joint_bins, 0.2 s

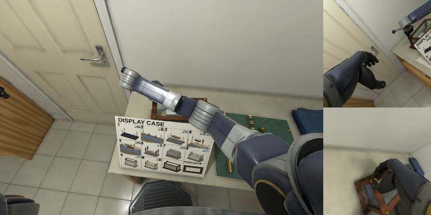R joints -8 54 -55 56 6 -104 105, 565 -38 983, 0 0 -100, 52 -86 0, 22, tips 15 28 124, 23 65 125, 6 65 125, -10 40 66, -21 39 59. L joints 95 67 -45 102 99 -94 -27, 377 413 1259, 18 -11 -98, -85 49 -21, 66, tips 15 -6 125, 21 -87 125, 4 -87 125, -12 -88 122, -27 -89 109. Torso joints 728. Base. Head -9 56. Camera 104 -7 1576, 54 -8 -83, -15 -99 0

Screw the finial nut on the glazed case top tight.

152 118 108 158 128 151 90 38 128 128 128 128 128 128 128 127 128 128 128 128 128 128 128 128 127 127 127 127 128 127 175 128 128 128 128 128 128 128 128 128 128 128 128 128 128 128 129 128 128 128 128 128
